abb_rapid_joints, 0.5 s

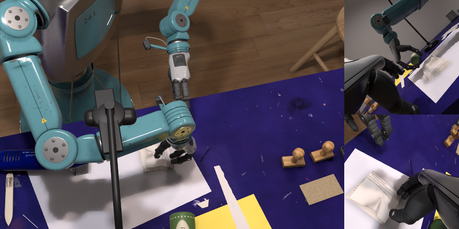R joints 70 37 -63 95 63 -93 10, 499 -207 808, -39 -36 -85, 67 53 -53, 36, tips 15 22 124, 22 72 126, 4 73 125. L joints 53 35 -82 119 -11 -36 62, 446 -45 814, 37 -44 -82, -52 63 -58, 79, tips 15 0 124, 21 -94 126, 4 -93 125. Torso joints 227. Camera 720 -727 2065, -19 45 -88, 87 50 7
T_ROB_R: MoveAbsJ [70.2,37.0,-63.4,94.8,63.2,-93.0,10.3], vmax, fine, tool0;
T_ROB_R: g_MoveTo 36.0;
T_ROB_R: Set_thumb [15.3,21.5,124.1];
T_ROB_R: Set_index [21.6,72.4,125.8];
T_ROB_R: Set_middle [4.1,72.6,125.0];
T_ROB_L: MoveAbsJ [53.0,34.7,-81.9,119.3,-11.3,-35.9,61.9], vmax, fine, tool0;
T_ROB_L: g_MoveTo 78.6;
T_ROB_L: Set_thumb [15.1,0.0,124.3];
T_ROB_L: Set_index [21.1,-93.6,125.8];
T_ROB_L: Set_middle [4.0,-93.5,125.4];
Set_torso [226.7];

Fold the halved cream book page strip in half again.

T_ROB_R: MoveAbsJ [67.3,37.9,-64.3,94.6,61.2,-89.9,9.7], vmax, fine, tool0;
T_ROB_R: g_MoveTo 36.2;
T_ROB_R: Set_thumb [15.2,20.5,124.5];
T_ROB_R: Set_index [21.6,72.3,125.8];
T_ROB_R: Set_middle [4.1,72.0,125.1];
T_ROB_L: g_MoveTo 78.7;
T_ROB_L: Set_thumb [15.0,0.0,124.3];
T_ROB_L: Set_index [21.1,-93.7,125.8];
T_ROB_L: Set_middle [4.1,-92.9,125.4];
